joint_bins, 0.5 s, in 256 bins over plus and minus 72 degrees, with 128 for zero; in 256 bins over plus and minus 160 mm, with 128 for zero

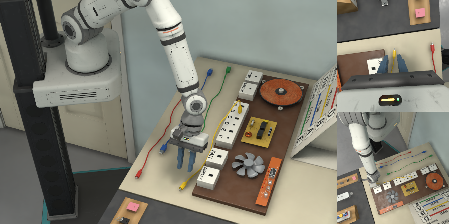R joints 47 46 112 128 -24 -59, 352 -424 93, -17 -29 -94, -86 50 0, 25. Torso joints 614. Base. Camera 227 -1627 1399, 5 75 -66, 99 -10 -4

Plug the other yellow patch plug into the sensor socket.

132 132 124 140 128 124 57 128 128 128 128
